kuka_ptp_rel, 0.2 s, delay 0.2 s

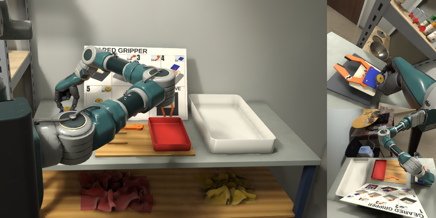R joints 104 65 -101 87 120 -64 -47, 563 -278 86, 1 -2 -100, 48 88 -1, 11, tips 17 29 124, 15 66 125, 6 44 63, -10 42 57, -22 42 51. Torso joints 580. Base. Camera -683 12 656, 80 -45 -41, -46 -89 7

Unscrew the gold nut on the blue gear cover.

PTP_REL {A1 -1.05, A2 -9.10, A3 0.11, A4 -12.24, A5 0.08, A6 -16.95, A7 -22.94}
GRIP(0.0)
SET_torso({t1 1.3})
